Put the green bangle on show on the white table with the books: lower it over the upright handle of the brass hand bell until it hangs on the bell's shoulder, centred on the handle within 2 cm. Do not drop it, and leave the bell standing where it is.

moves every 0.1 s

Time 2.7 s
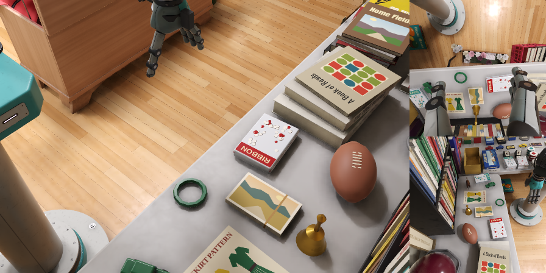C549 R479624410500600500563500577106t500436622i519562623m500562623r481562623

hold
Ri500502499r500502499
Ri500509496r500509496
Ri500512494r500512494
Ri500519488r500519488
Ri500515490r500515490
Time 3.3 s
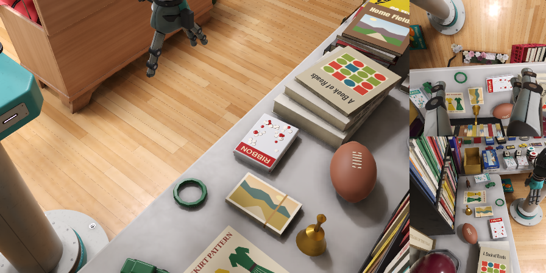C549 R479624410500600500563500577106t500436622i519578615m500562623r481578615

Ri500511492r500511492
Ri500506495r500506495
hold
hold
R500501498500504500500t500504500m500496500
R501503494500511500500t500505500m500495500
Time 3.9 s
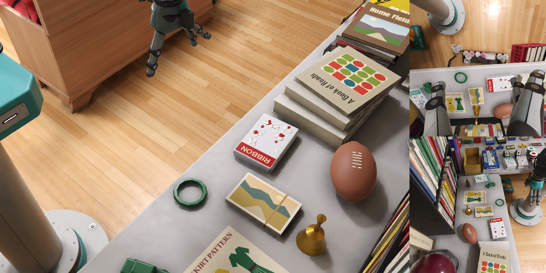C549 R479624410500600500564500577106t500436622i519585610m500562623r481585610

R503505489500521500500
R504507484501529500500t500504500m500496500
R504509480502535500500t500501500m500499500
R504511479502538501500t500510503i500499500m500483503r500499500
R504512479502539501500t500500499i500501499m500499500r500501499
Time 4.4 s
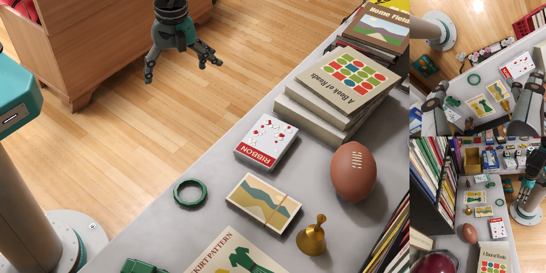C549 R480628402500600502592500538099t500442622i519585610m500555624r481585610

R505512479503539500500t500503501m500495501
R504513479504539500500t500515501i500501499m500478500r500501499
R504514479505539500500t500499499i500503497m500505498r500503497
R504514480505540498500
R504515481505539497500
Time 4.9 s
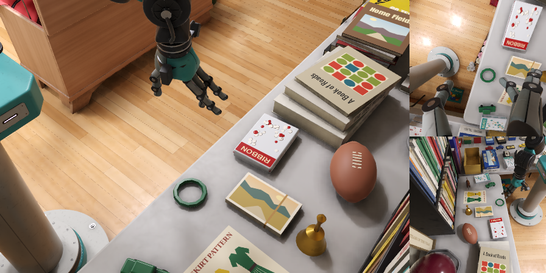C549 R483635390504600509592500460085t500448623i519583611m500548625r481583611

R503516482506539496500i500502498r500502498
R503517483506539495500
R502518484505539494500m500501500
R502519485504539493500i500502498r500502498
R502520486504540491500
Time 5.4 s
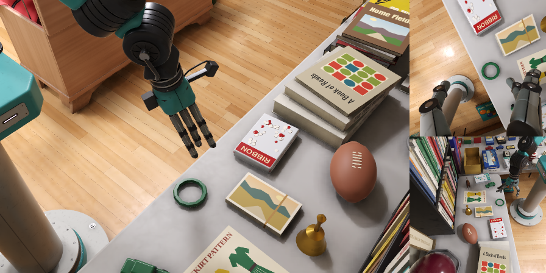C549 R485645381521597509541500409096t500444622i519582612m500555623r481582612

R502520488503539490500i500504496r500504496
R502521489501540489500
R502522491499540489500
R501522492497539489500
R501523492496539488500
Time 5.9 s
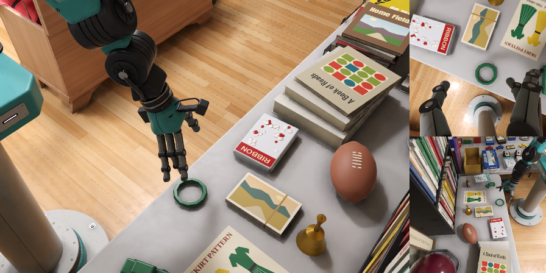C549 R486656375539591487470500405096t500444622i519582612m500555623r481582612

R501524493494540488500
R502524495491540489500
R503524496489539490500
R503524496487539491500
R503524497486538492500
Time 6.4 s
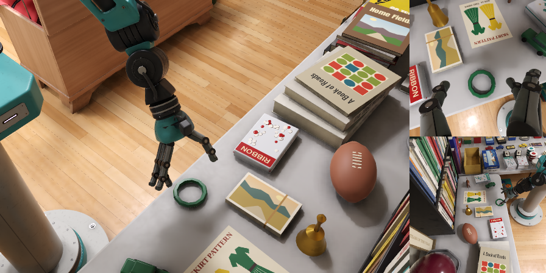C549 R487668371532578446415499448096t500444622i519582612m500555623r481582612

R502523498486536494500
R501519498490525497500
R500515499495511499500
R500511498
R500507499
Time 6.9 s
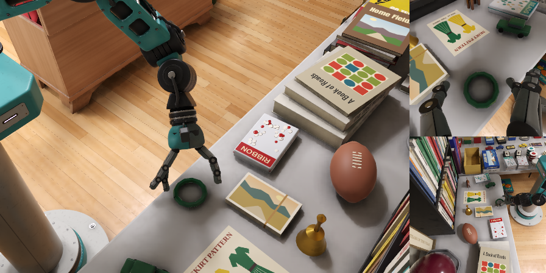C549 R487677369513567427402500482096t500444622i519582612m500555623r481582612

R500504500500500500500
hold
R500500500
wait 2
R500501500
R499503501
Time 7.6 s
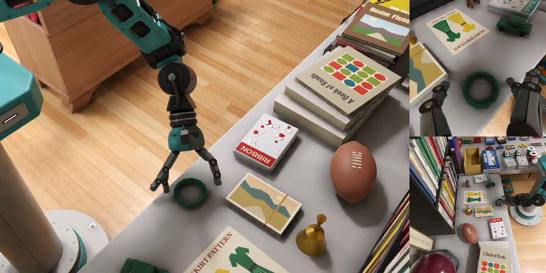C549 R487678369513567427402500482096t500444622i519582612m500555623r481582612

R498504501
R497504501
R497504501
R498505501
R498505501
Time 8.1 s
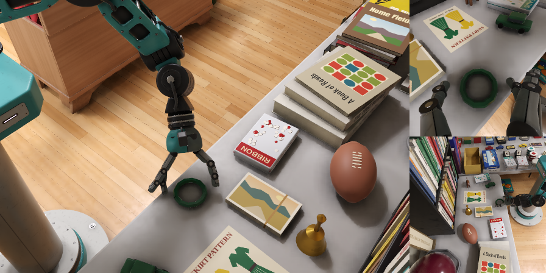C549 R486680370513567427402500482096t500444622i519582612m500555623r481582612

R498504501
R498504501
R499505500
R500505500
R500505500
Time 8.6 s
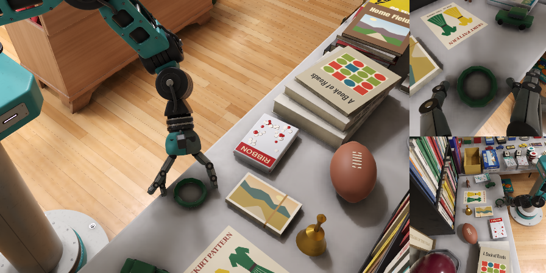C549 R485683370513567427402500482096t500444622i519582612m500555623r481582612

R500505500
R500504500
R500504500
R500505500
R500500500
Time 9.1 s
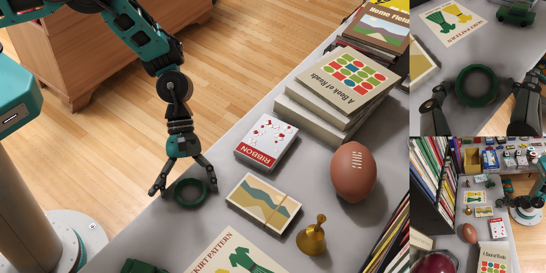C549 R486685370513567427402500482097t500444622i519582612m500555623r481582612

hold
Rm500499500
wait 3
Rt500501500m500499500
Rt500504500m500495500
Rt500508500m500492500
Rt500510500m500489500
Rt500509500m500488500
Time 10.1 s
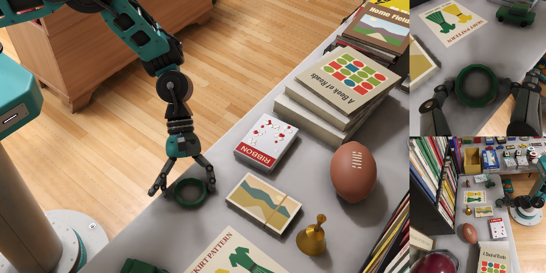C549 R485685370513567427402500482084t500450622i519582612m500549623r481582612

Rt500507500m500488501
Rt500506500m500494501
Rt500503500m500499500
Rt500498500i500504497m500493500r500504497
Rt500502501i500501499m500487500r500501499
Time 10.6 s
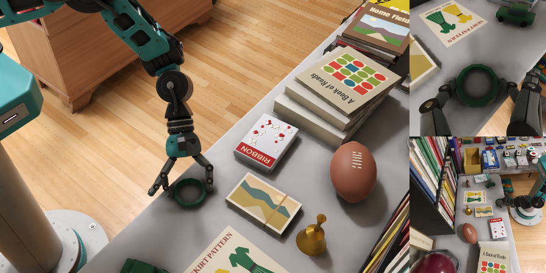C549 R485685370513567427402500482073t500454622i519583612m500542623r481583612

R500497500t500505501i500498502m500483499r500498502
R500493500501501499500t500507501i500495504m500486499r500495504
R500487499t500513500i500495504m500485498r500495504
R500483499t500514500i500495504r500495504
R500487500i500495503r500495503
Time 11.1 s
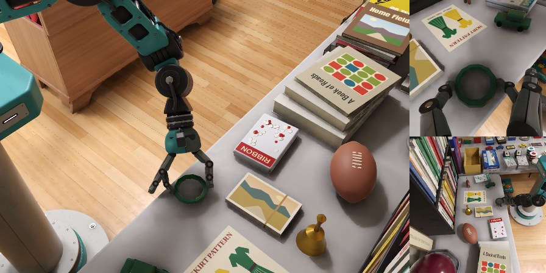C549 R485680370513567427401501483070t500453622i519578615m500538623r481578615

Rt500512500m500484499
R500499500
Ri500495503r500495503
hold
R501495500500499500500i500494503m500483498r500494503
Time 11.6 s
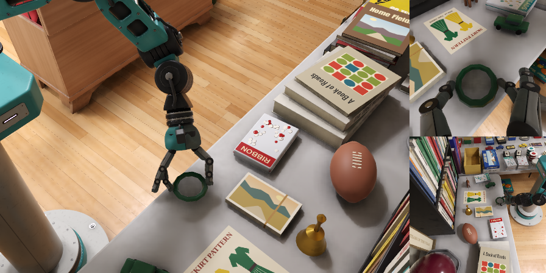C549 R485678370513567427401501483070t500454622i519571620m500539623r481571620

R502488499500498501500
R505478497499494501500
R508470496499489501500i500497501r500497501
R514464493499485501500
R521462489499482502500
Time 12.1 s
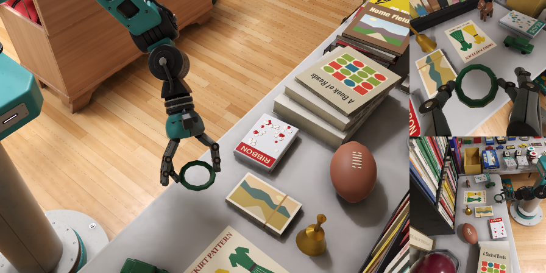C549 R491664368525567430406498465070t500454622i519566622m500539623r481566622

R528465485498481502500
R534470483498480501500
R539477480498480501500
R541483479498480501500
R542489478498480501500
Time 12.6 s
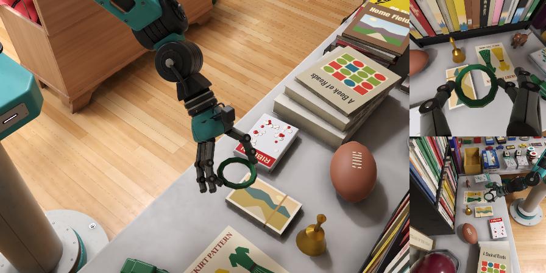C549 R511651358547565441425494434070t500454622i519565622m500539623r481565622

R543493478498480500500
R544497477497480500500
R544499478497480500500
R544500478498480500500
R544502477498479500500
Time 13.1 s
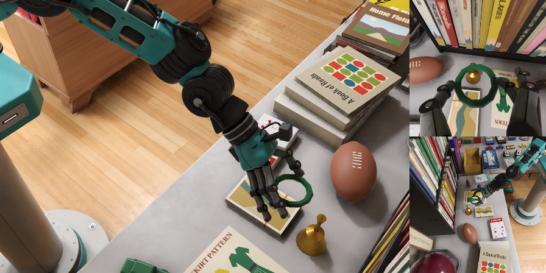C549 R535649346565564458453489412070t500454622i519565622m500539623r481565622

R538504480498481500500
R531504484499485499500
R522503489499490499500
R513502493500494500500
R507502498500496500500
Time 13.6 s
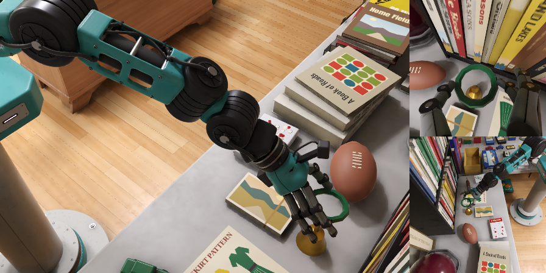C549 R547651340572563471472488405070t500454622i519565622m500538623r481565622

hold
hold
hold
R500504500
R499510500501501499500
R499519501
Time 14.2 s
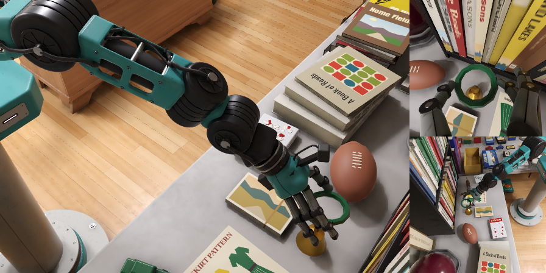C549 R548653340573562472473488405070t500454622i519565622m500538623r481565622

R499525501500500500500
R500531501
R500533500
R500534500
R500531500
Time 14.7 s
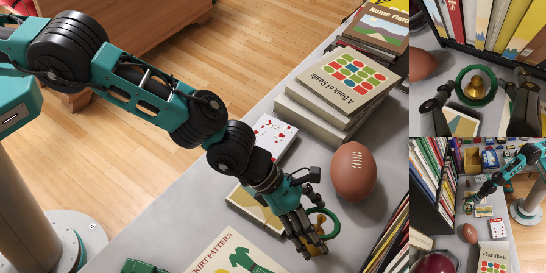C549 R548669340573563472473488404070t500454622i519565622m500538623r481565622

R500527500
R500522500
R500517500
R500513500
R500508500
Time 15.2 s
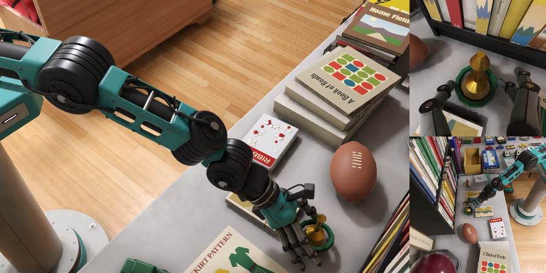C549 R548680340573562472473488405070t500454622i519565622m500538623r481565622

R500506500
R500504500
R500504500
hold
hold
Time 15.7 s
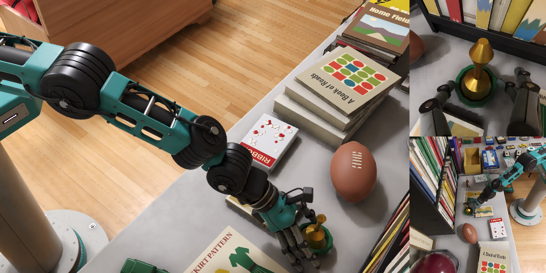C549 R548682340573562472473488405070t500454622i519565622m500538623r481565622

hold
R500500500
R500501500
R500503500
R500503500
R500503500
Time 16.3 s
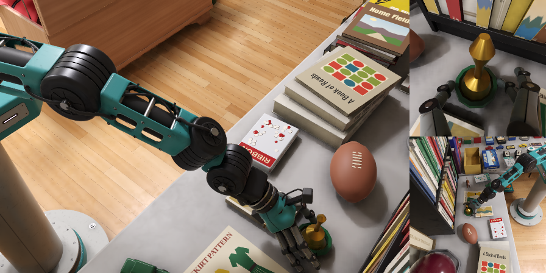C549 R548683340573562472473488404070t500454622i519565622m500538623r481565622

R500503500
R500503500
hold
R500500500
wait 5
Rt500509500m500487499
Rt500503500m500495500
Rt500499500m500501500
hold
Rt500499500
Rm500501500
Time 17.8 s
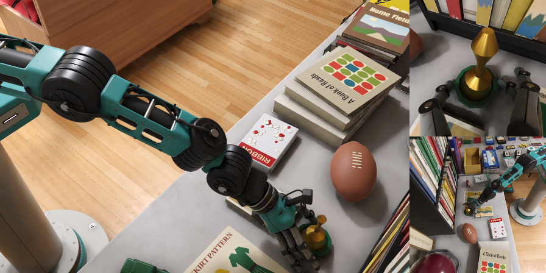C549 R548684340573562472473488405073t500452622i519565622m500540623r481565622

Rt500497501m500502500
Rt500492501i500506497m500508500r500506497
Rt500487500i500513493m500512500r500513493
Rt500486499i500514492m500511500r500514492
Rt500488498i500513491r500513491
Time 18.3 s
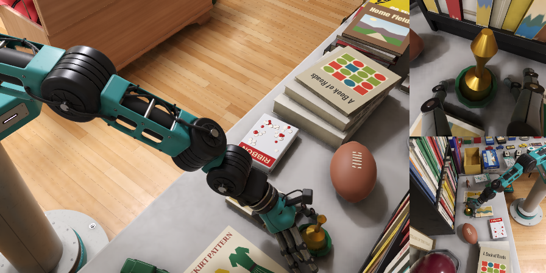C549 R548684340573562472473488404098t500439622i519578615m500552623r481578615

Rt500491498i500509493r500509493
Rt500495498i500506495r500506495
Rt500499499i500504497r500504497
Rt500504501
Rt500505501
Rt500505501
Rt500504501
Rt500503501
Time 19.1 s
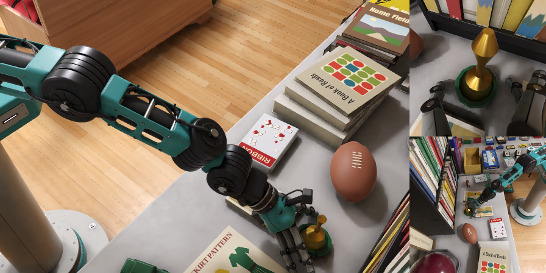C549 R548684340573562472473488404100t500438621i519586609m500553623r481586609

Rt500503501
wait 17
Rt500501500
hold
hold
R500500500
R498494500
R496486501t500500501
R493474502
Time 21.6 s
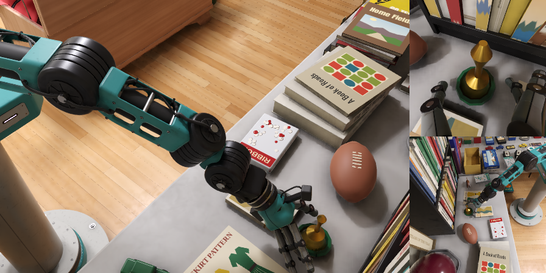C549 R547681340573562472473488405099t500440622i519586609m500553623r481586609

R490466503t500501500
R486460504t500502500
R483460505t500503500
R481460506
R480461506t500503500
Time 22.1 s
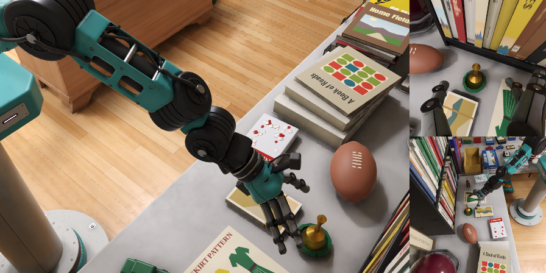C549 R538659343573562471473488405096t500442622i519586609m500553623r481586609

R481464505
R483469505
R488479504
R493487502
R496494501
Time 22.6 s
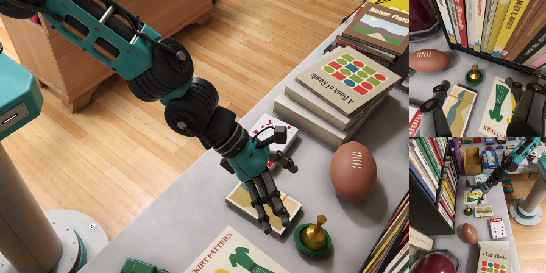C549 R531647345573562471473488405094t500444622i519586609m500553623r481586609

hold
R500500500
hold
hold
hold
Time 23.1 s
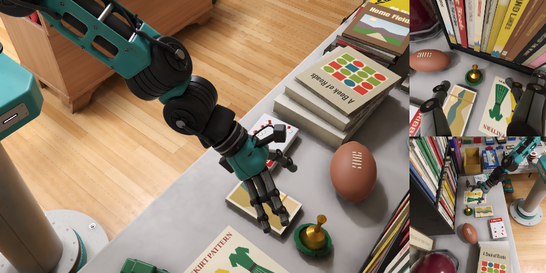C549 R531646345573562472473488405094t500445622i519586609m500553623r481586609

hold
hold
hold
hold
hold
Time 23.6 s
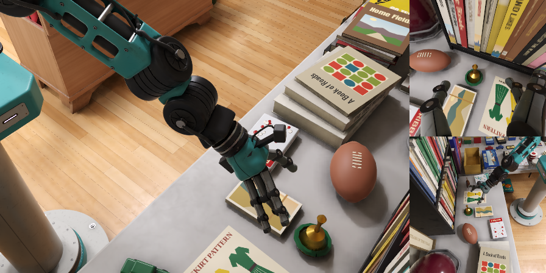C549 R531646345573562472473488404094t500445622i519586609m500553623r481586609

done
